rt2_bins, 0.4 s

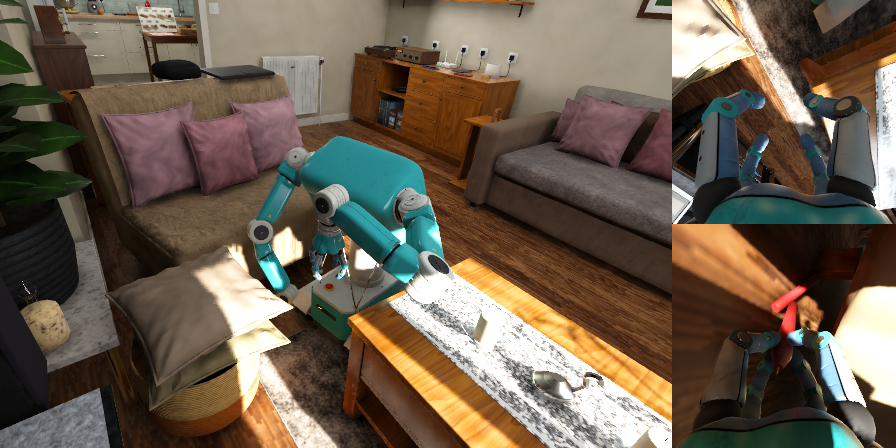R 396 -293 99, 32 -71 -63, -47 -70 55, 15, tips 0 -15 121, 14 0 122, 0 13 122, -14 0 122. L 460 198 643, 0 0 -100, -99 -17 0, 59, tips 0 36 123, 36 0 123, 0 -36 123, -37 0 123. Base. Camera 1027 737 1271, -63 -58 -52, -70 71 6

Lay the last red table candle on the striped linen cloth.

0 118 136 146 122 126 128 255 128 128 128 128 128 128 128 128 128 128 128 128 128 128 128 128 128 128 134 128 128 128 128 128 128 128 128 128 128 128 128 128 128 128
